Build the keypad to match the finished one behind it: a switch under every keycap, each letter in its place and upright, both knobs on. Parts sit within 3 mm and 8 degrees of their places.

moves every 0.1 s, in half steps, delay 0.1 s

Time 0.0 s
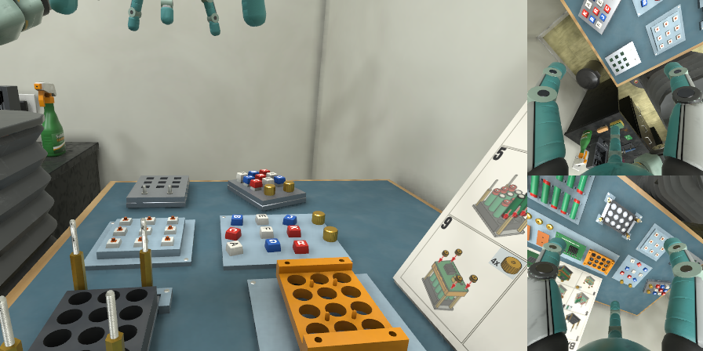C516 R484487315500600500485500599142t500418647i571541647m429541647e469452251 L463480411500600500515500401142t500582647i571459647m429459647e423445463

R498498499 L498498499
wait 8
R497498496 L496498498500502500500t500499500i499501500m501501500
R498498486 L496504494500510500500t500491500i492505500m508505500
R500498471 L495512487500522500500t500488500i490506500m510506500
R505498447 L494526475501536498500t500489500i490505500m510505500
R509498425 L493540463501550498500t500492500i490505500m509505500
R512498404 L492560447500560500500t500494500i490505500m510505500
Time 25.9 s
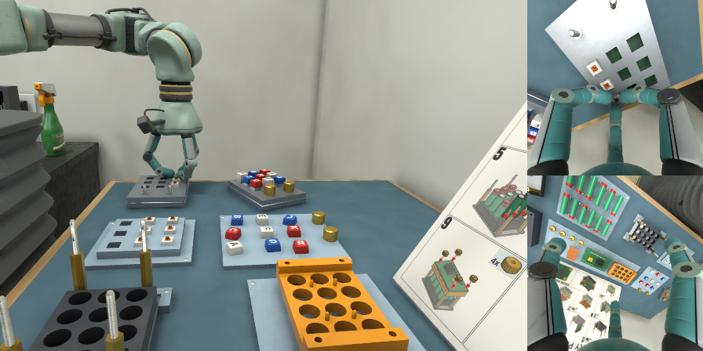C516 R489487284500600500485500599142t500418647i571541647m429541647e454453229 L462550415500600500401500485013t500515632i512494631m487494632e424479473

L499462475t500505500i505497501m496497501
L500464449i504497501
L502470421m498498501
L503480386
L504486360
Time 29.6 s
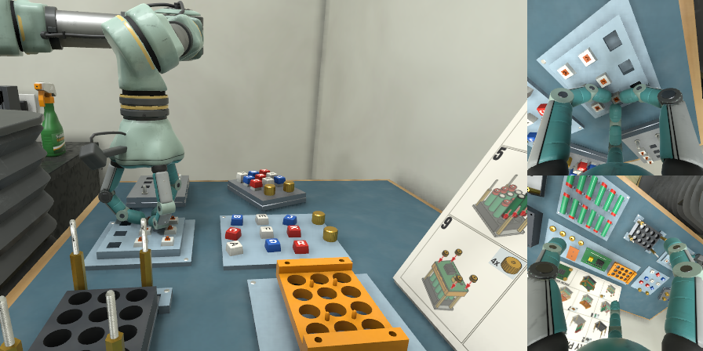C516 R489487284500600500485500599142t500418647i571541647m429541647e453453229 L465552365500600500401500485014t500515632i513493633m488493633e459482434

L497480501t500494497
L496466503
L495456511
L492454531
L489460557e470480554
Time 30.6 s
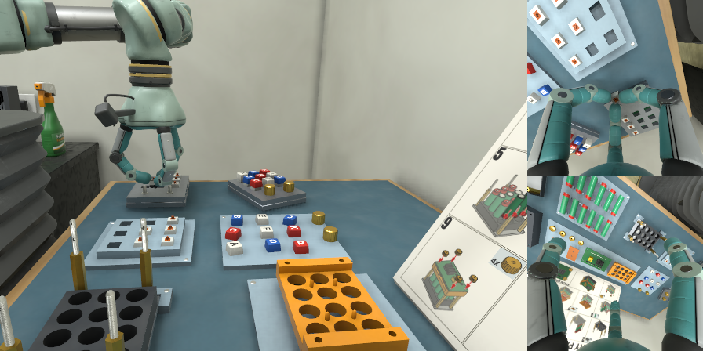C516 R489487284500600500485500599142t500418647i571541647m429541647e454453229 L461542385500600499401500485013t500515632i513493632m488493632e449476451

L478504622
L482508600
L486514577
L490520549
L492524525
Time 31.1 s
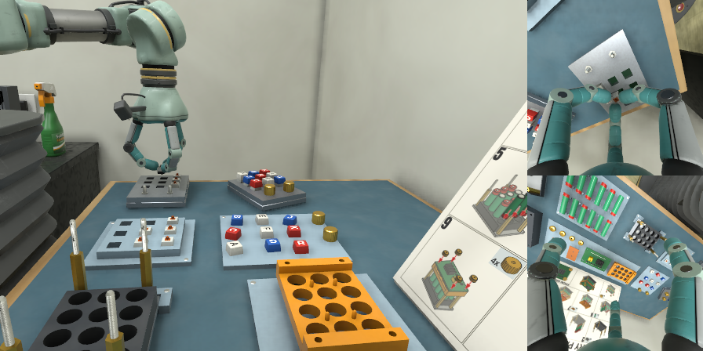C516 R488486284500600500485500599142t500418647i571541647m429541647e453453229 L457544406500600499401500485013t500515632i513493632m488493632e430476469

L495520511
L496516503
hold
hold
L498500499
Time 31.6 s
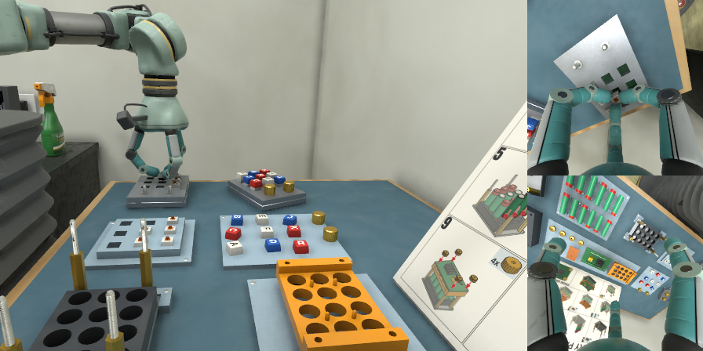C516 R489487284500600500485500599142t500418647i571541647m429541647e454453229 L457548408500600500401500485013t500515632i513493632m488493632e427478471

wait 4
L498498499
hold
hold
L496500498t500491494i487506492m512506492
L496502500t500488492i484508489m515508489
L496506500i484508488m516508488
L497512501
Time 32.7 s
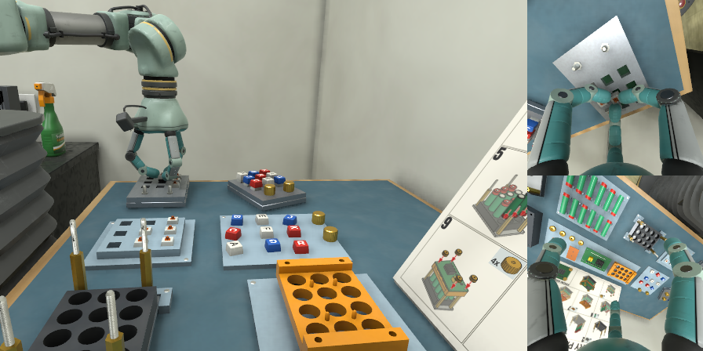C516 R489487284500600500485500599142t500418647i571541647m429541647e454453229 L457548408500600500401500485013t500514632i513492633m488493633e427478471

L498516499m516509487
L498518499
L498516499
hold
L500514500
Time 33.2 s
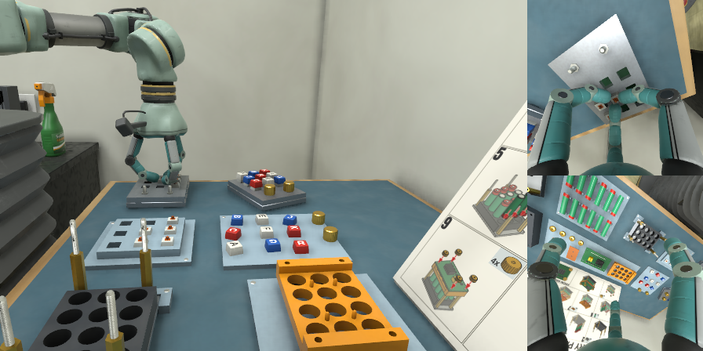C516 R488486284500600500485500599142t500418647i571541647m429541647e454453229 L457550408501600500401501485013t500514632i513492633m488493633e428479471

L500512500
L500506500
L498500499
hold
L498498499
hold
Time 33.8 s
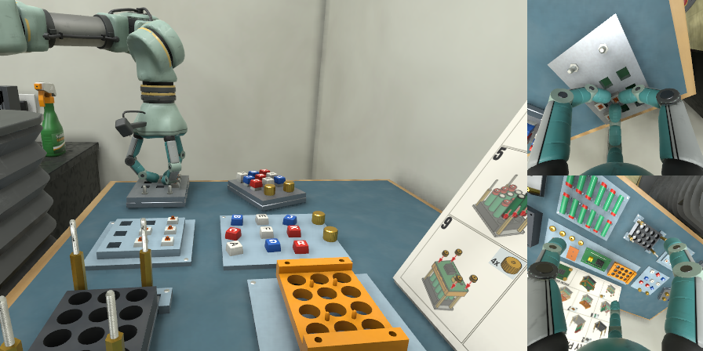C516 R489487284500600500485500599142t500418647i571541647m429541647e454453229 L457550408500600500401500485013t500514632i513492633m488493633e428479471

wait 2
Lt500492494i488507491m512507491
L498494499t500497498i496503497m504503497
L498486499t500501500i501500500m499500500
L499478497t500502500i502499500m498499500
L501468489t500504500i504497500m496498500
L503464475t500506500i505497500m495497500
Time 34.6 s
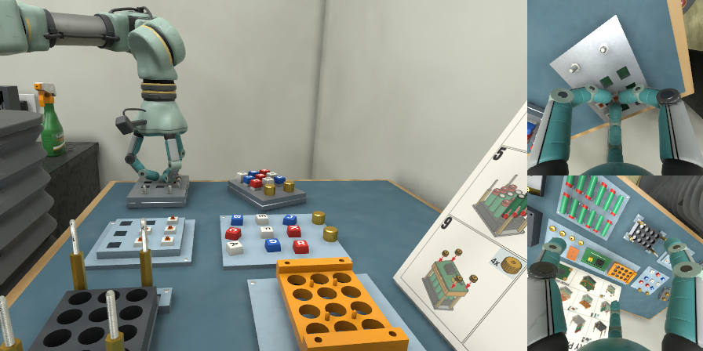C516 R489487284500600500485500599142t500418647i571541647m429541647e453453229 L457548408500600500401500485015t500515632i514492633m487493633e428478471

L509466449i503498500
L514472418
L521480386m499499500
L522488360
L525494344
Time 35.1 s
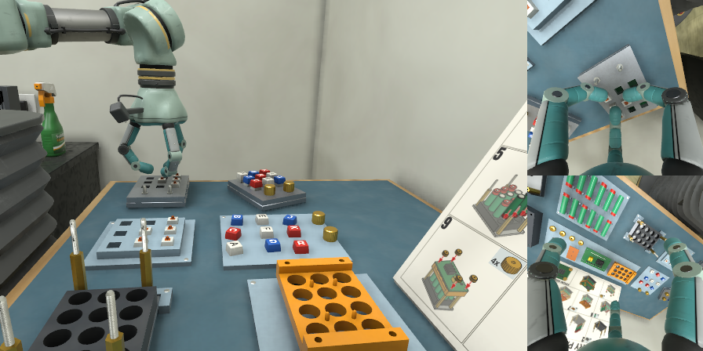C516 R488486284500600500485500599142t500418647i571541647m429541647e453453229 L459543395500600500401500485025t500521632i518490633m483490633e442475459

L525498339
L523502349
L519508367
L515518394e551526402
L511526421e535534426
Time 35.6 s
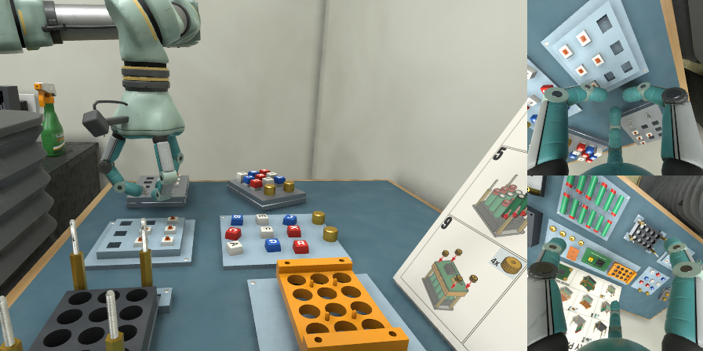C516 R489487284500600500485500599142t500418647i571541647m429541647e453453229 L464543367499600500401499485025t500521632i518490633m482490633e457476437

L504534453
L502534477
L499528493
L498518499
L497510501
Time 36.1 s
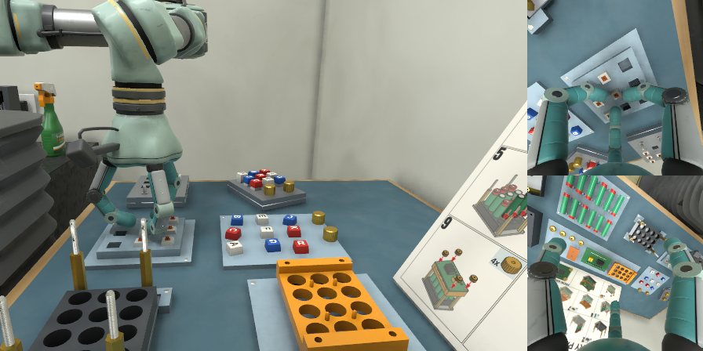C516 R489487284500600500485500599142t500418647i571541647m429541647e453453229 L466550357500600500401500485025t500521632i518490633m482490633e462482426

hold
L497502501
hold
hold
hold
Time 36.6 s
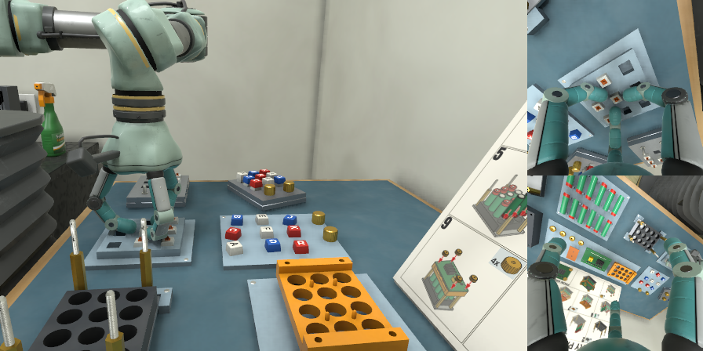C516 R489487284500600500485500599142t500418647i571541647m429541647e453453229 L466551357500600500401500485025t500521632i518490633m482490633e462483426

hold
hold
hold
L496496503
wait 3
L499502502t500496500i496502500m504502500
L499504502t500495500
Lt500495500i496502500m504503500
Lt500496500i496503500m505503500
Lt500496500i496503500
